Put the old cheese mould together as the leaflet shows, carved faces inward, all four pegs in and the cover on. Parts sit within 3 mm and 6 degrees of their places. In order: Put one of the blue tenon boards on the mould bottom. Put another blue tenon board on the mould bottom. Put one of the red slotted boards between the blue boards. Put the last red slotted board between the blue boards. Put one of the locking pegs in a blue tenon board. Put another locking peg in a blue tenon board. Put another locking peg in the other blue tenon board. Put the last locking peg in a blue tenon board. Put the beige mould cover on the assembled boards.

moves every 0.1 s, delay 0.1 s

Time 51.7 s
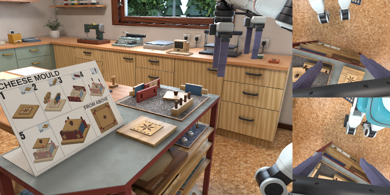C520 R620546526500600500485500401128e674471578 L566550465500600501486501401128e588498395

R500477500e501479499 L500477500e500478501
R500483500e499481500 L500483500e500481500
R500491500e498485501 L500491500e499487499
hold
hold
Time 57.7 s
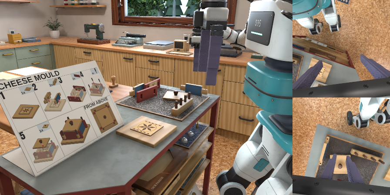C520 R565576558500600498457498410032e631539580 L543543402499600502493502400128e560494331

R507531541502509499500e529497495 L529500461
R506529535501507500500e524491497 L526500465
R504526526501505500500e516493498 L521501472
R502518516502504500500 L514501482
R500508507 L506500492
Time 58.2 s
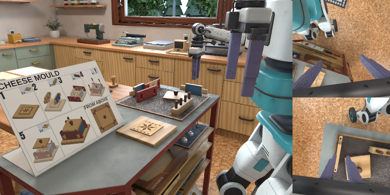C520 R568591574501600499446499416032e642537578 L556543385499600502493502400128e578501318

hold
hold
R500500500
R500502502
R499505506
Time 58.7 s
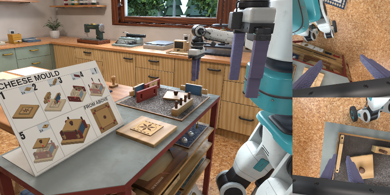C520 R568592575500600500446500416032e642537578 L556543385500600501493501400128e578501318

R499511507
R500519504
R500523501
R500523501
R500519500
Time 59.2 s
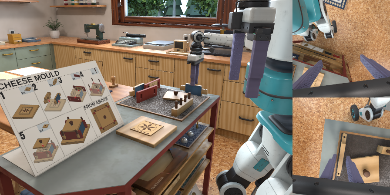C520 R568602577501600500446500416032e643538577 L556543385500600501493501400128e578501318

R500512500
R500506500
hold
hold
R499499500500500501468
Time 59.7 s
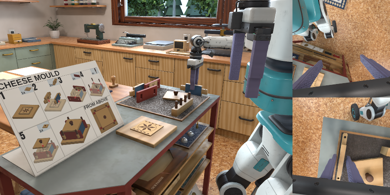C520 R568605577500600500446500416032e643538577 L556543385500600501493501400128e578501318

hold
R500500500
hold
hold
hold
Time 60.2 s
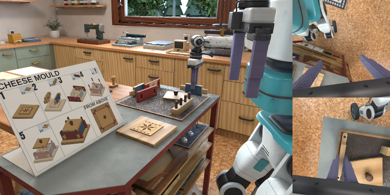C520 R568605577500600500446500416013e643539577 L556543385500600501493501400128e578501318

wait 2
R500486499
R498471497
R494461490
R492459485
R494474490
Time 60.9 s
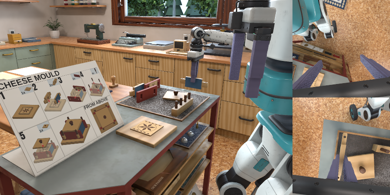C520 R566589573499600500446500416013e640536579 L556543385500600501493501400128e578501318

R498492497499500499500
hold
hold
hold
R500500499
R498500498
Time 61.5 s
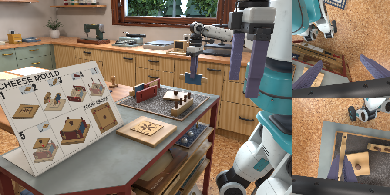C520 R565587572500600499446499416013e638535580 L556543385500600501493501400128e578501318

R496500496
R494500493e493502501
R493500491e491506500
R491500490500499500500e490502502
R490500488e488500503
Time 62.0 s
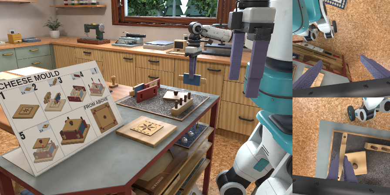C520 R562588568500600500446500416013e634535581 L556543385500600501493501400128e578500318

R489499487500499501500e486500502
R488498486e484499502
R488497486499499500500e484498503
R488497486499499500500e485497503
R488497487500499501500e485498502
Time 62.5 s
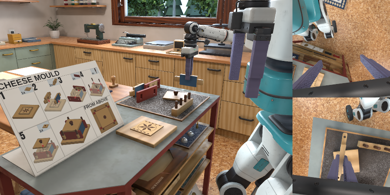C520 R555587560500600499448500415013e625533583 L556543385500600501493501400128e578500318

R489496488500499501500e485499501
R490495489499499500500e485501500
R490495489499499500500e485503499
R490495489e484506498
R490493489500499500500e483506498
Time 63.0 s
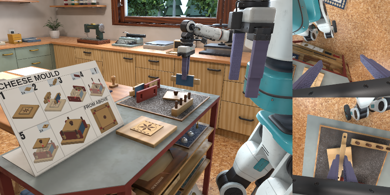C520 R549584554500600499449500414013e617534583 L556543385500600501493501400128e578500318

R490491489e482505498
R489490489e482502498
R490490491e484497499
R491489493e487491501
R493490495500501501500e491488502
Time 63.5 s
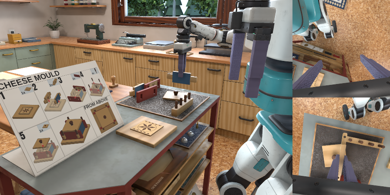C520 R544579549501600500450500413013e607534582 L556543385500600501493501400128e578500318

R495490497500502501500e494487502
R496491498e495486502
R496493499499502500500e497488502
R498494500e499489502
R499495501500501500500e498491501
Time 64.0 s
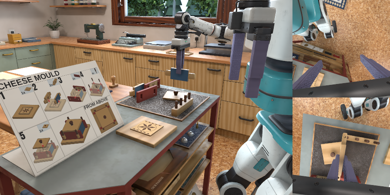C520 R542574548500600499447499415013e605527583 L556543385500600501493501400128e578500318

R499496501500501500500e499494501
R499497500500501500500e500495501
hold
hold
hold
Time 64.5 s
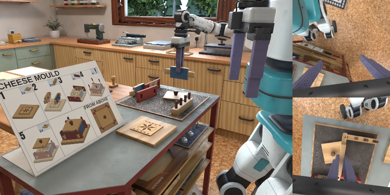C520 R541573548500600499446500416013e605525584 L556543385500600501493501400128e578500318

hold
R493501487
R485503472e472511492
R480504460e460506487
R477504454500501500500e456501484
R475504452e456499481
